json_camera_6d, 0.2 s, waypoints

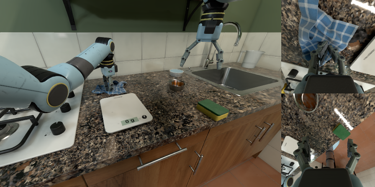R 228 -102 435, 0 88 48, 91 20 -36, 104. L -170 -20 621, -5 84 54, 57 47 -67, 2. Head 24 29. Camera 289, 0 -88 -48
{"right": {"position": [0.228, -0.102, 0.435], "rotation": [0.411, -0.438, 0.800, 0.912, 0.198, -0.360], "gripper": 0.104}, "left": {"position": [-0.170, -0.020, 0.621], "rotation": [0.817, -0.279, 0.505, 0.575, 0.468, -0.671], "gripper": 0.002}, "head": [0.422, 0.501]}

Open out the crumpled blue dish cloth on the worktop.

{"right": {"position": [0.228, -0.103, 0.435], "rotation": [0.411, -0.438, 0.799, 0.911, 0.198, -0.361], "gripper": 0.104}, "left": {"position": [-0.174, -0.020, 0.625], "rotation": [0.816, -0.277, 0.508, 0.577, 0.461, -0.675], "gripper": 0.042}, "head": [0.423, 0.500]}
